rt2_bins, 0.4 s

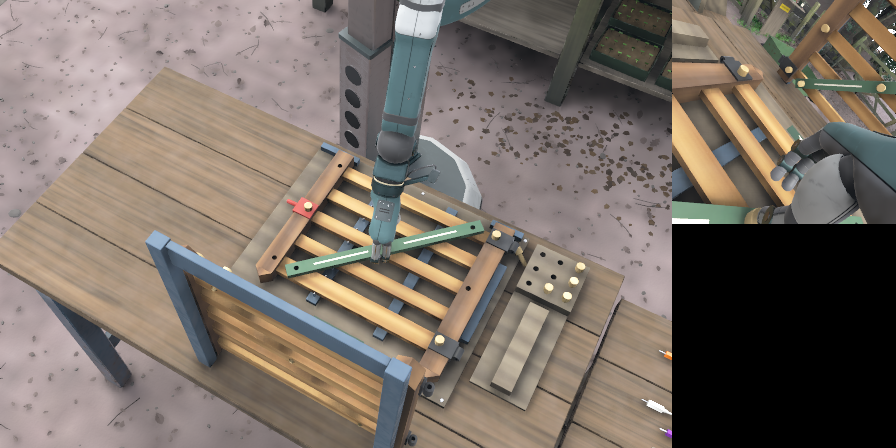R 371 -517 84, 0 0 -100, 50 -87 0, 27, tips 15 26 124, 24 68 125, 6 68 125. Base. Camera 846 -1114 1397, -38 37 -85, 70 72 0

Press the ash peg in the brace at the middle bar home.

0 128 128 124 128 128 128 183 127 128 128 128 128 128 128 128 128 128 128 128
